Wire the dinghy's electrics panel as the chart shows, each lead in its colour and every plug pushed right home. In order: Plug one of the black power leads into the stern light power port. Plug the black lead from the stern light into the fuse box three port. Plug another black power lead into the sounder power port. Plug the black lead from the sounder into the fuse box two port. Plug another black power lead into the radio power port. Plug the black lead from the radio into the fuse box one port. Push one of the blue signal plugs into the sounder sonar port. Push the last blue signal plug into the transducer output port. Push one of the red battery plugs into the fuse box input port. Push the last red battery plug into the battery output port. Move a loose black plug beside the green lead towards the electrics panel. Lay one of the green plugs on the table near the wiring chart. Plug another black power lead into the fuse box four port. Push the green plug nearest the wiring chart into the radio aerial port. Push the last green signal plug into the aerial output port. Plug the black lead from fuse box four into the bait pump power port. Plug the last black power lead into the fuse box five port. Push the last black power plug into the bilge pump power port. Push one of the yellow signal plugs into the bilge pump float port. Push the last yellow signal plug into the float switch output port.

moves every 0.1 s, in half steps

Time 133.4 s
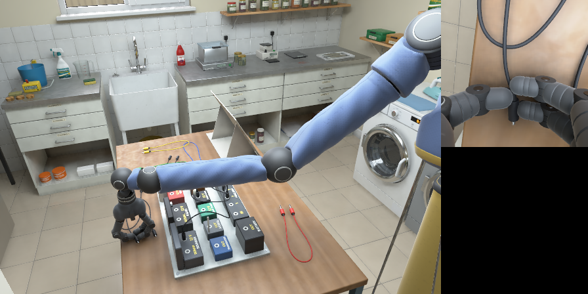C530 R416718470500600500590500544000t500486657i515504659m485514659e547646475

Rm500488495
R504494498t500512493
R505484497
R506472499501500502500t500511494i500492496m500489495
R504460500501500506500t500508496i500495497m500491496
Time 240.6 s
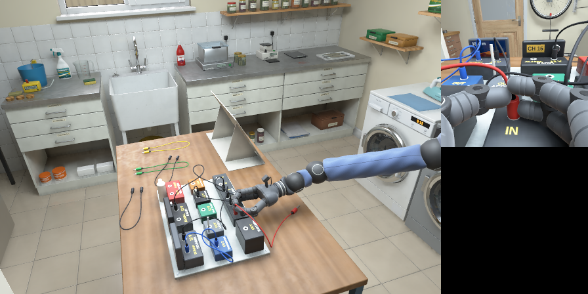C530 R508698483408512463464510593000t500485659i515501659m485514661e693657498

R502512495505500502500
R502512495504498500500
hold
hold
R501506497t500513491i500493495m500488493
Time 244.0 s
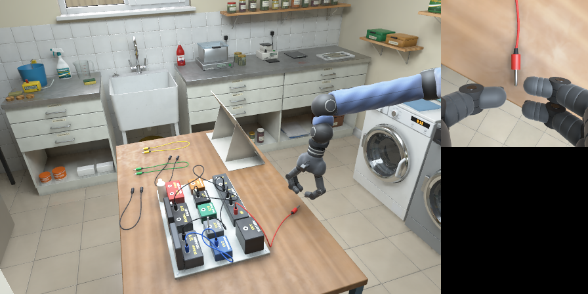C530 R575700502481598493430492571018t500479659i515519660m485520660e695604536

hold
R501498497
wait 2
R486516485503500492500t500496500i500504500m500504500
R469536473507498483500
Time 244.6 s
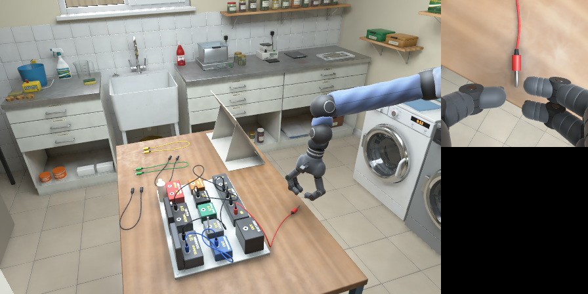C530 R574702501483598493430493571019t500479659i515519660m485520660e691603537

R457548467509496478500i500504500
R458550469509496478500e353462505
R468544476507496483500e376450505
R484534486505498491500e411446504
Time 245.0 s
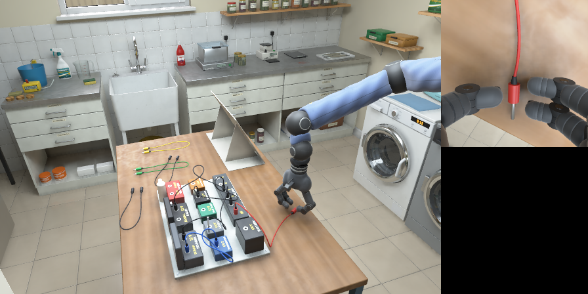C530 R566713496498600499428499569026t500475659i515523660m485524660e661594539

R499528494e453470501
R504522498
R504512498498500501500
hold
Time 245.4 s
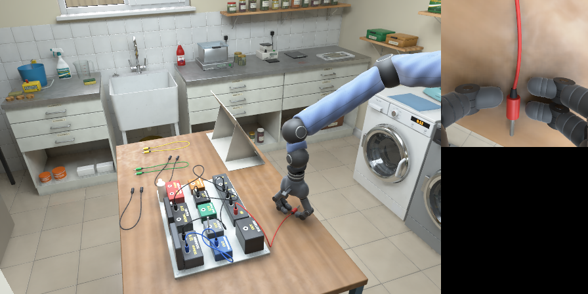C530 R565718495500600500428500569025t500476658i515523659m485523660e655591539

hold
Rt500505501i500497501m500497501
Rt500506501i500496501m500496501
Ri500496501m500496501
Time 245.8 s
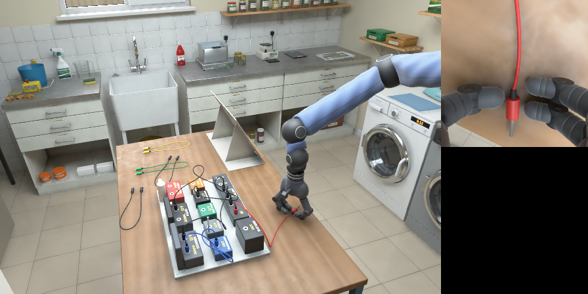C530 R565718495500600500428500569020t500479658i515521660m485522660e655591539

Rt500503500i500495500m500495500
Rt500502500i500495500m500495500
Rt500502500i500495500m500495500
Rt500503500i500496500m500496500
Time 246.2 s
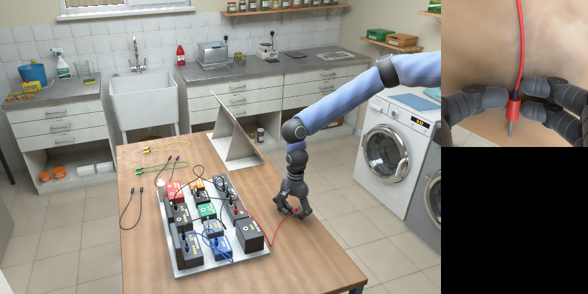C530 R565718495500600500428500569012t500482658i515516659m485517660e654591539

Rt500498500i500496500m500501500
Ri500496500
Ri500496500
Ri500496501
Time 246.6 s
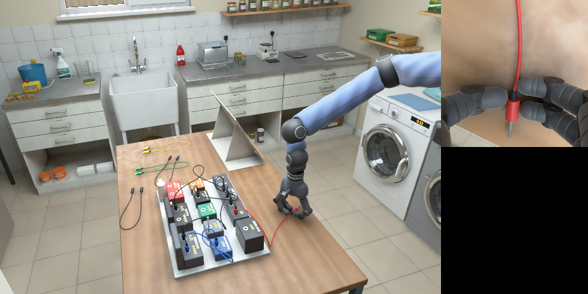C530 R564718495500600500428500569011t500481658i515512659m485517659e654591539

Ri500496501m500501501
Ri500496501
Ri500496501
Ri500496501
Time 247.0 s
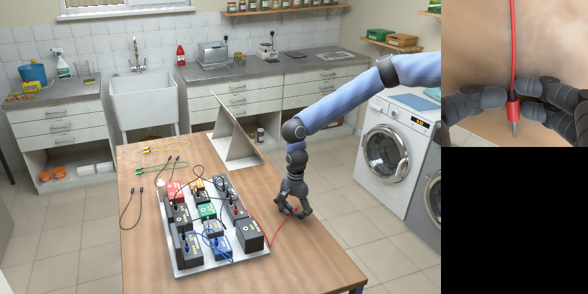C530 R564718495500600500428500569010t500480658i515508660m485517659e655591539

Ri500496501
Ri500496501
Rt500506498i500497498m500497499
Rt500511495i500494496m500492497
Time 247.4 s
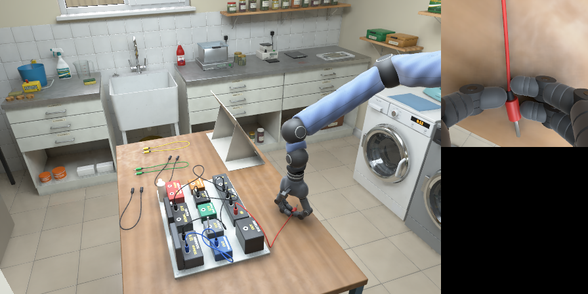C530 R565718495500600500428500569008t500480658i515504660m485517660e655591539

Rt500515493i500491494m500489495
hold
Rt500512494m500489495
hold
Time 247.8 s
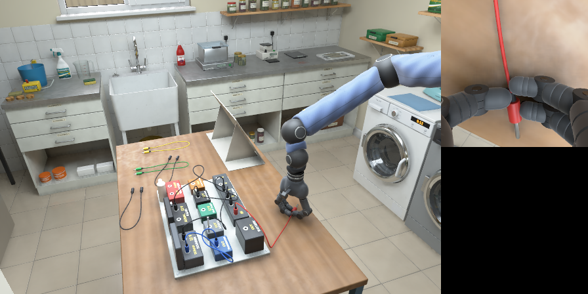C530 R565719495500600500428500569002t500485657i515503658m485516659e654591539

Ri500492495
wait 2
R504490498
R505478497
R505464497t500510495i500492496m500489496
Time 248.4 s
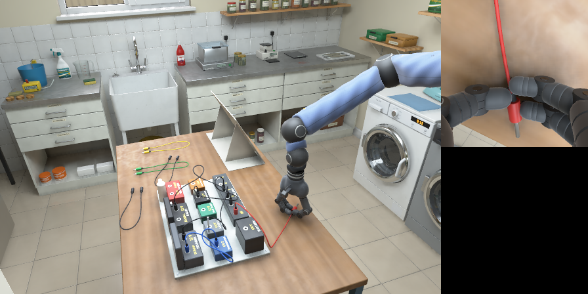C530 R565717495500600500427500569002t500485657i515503658m485516659e655590539

R504454498t500507497i500495498m500492497
R504448498t500505498i500496499m500493498
R500446496501500502500t500507497i500495497m500491497
R496442493499504507500t500509496i500493496m500490496
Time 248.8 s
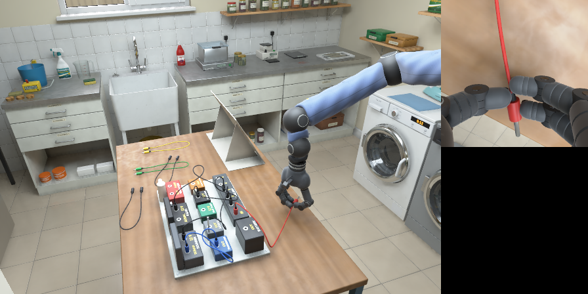C530 R565706495499600500428499569003t500485658i515504660m485516660e658589540

R490432489495508513500t500510495i500492495m500489495e546514504
R486414485493514526500t500512494i500491495m500488494e577532498
R480396483491518536500t500513493i500490494m500487493e606548493
R476400478485522543500e616550488
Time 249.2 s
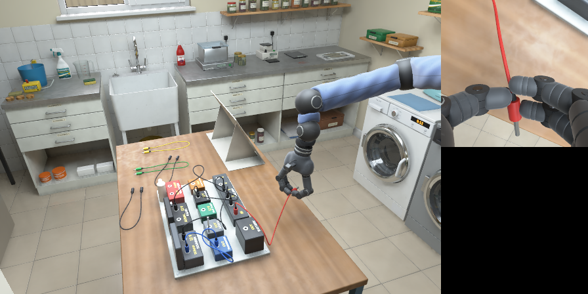C530 R561688492480598496436490576001t500486658i515503659m485516661e675595540

R471412472483524546500i500490494e616562477
R466424468481524547500m500486493
R457442463477522549500
R452456457475520550500
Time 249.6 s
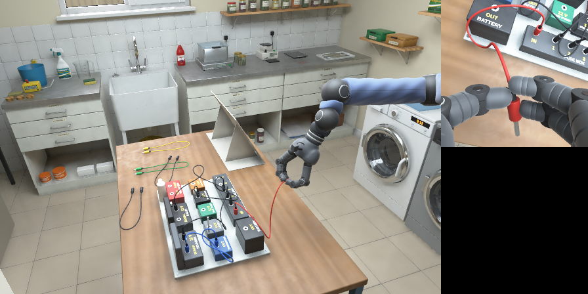C530 R552671485447584489455483588001t500486658i515503659m485516661e698612532

R448464454475520548500i500490494e587614419
R443476448472518547500e574602419
R441486444470516548500e562602412
R438492441468516549500e548602407
